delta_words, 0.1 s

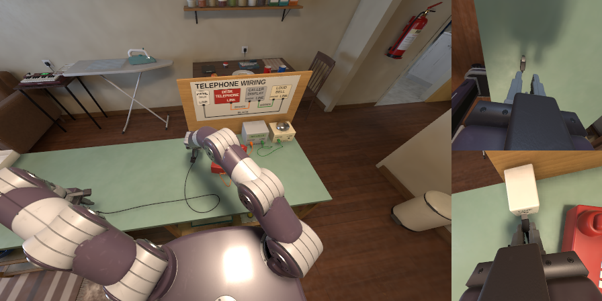R -168 673 600, -8 82 56, 99 0 14, 14. L -630 703 251, 0 99 11, -9 -11 99, 22. Base. Camera 775, 0 77 64, 100 0 0

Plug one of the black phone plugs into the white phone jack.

R right 0 tipaway 0 close 14 L left 28 down 11 near 10 tipnear 5 ccw 3 B500500500
